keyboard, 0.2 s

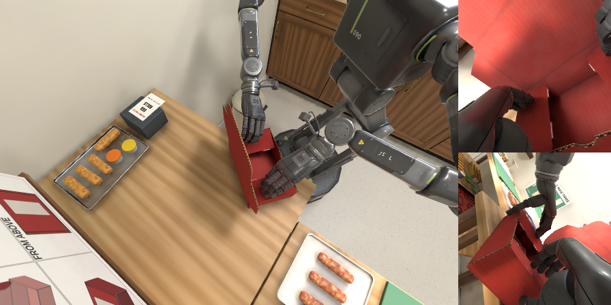R 66 617 402, -26 82 -51, 32 -43 -85, 43, tips 16 19 125, 20 77 125, 4 77 125, -12 76 121, -27 79 110. L 146 616 236, -20 96 -21, 86 27 43, 96, tips 15 12 123, 21 -106 124, 4 -106 125, -12 -107 121, -28 -105 102. Base. Camera 1539, -1 88 48, 100 1 0

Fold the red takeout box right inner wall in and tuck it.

R> a4 f4 s6 i2 e2 j5 x6 index 1 2 1 middle 0 -1 1
